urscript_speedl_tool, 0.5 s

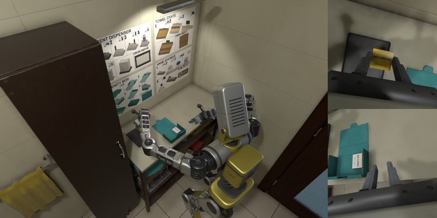R 214 1132 1040, -56 75 35, 65 13 75, 24. L -188 1145 1000, -24 93 26, 72 0 69, 49. Base. Camera 2032, 0 69 72, 100 0 0

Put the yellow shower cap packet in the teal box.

speedl(in_tool([0.000, 0.000, 0.000, 0.00, 0.00, 0.00]), a=5) # right
rq_move(200) # right
speedl(in_tool([-0.188, 0.160, -0.139, 0.00, 0.01, 0.03]), a=5) # left
rq_move(147) # left
set_base([0.000, 0.000, 0.000])
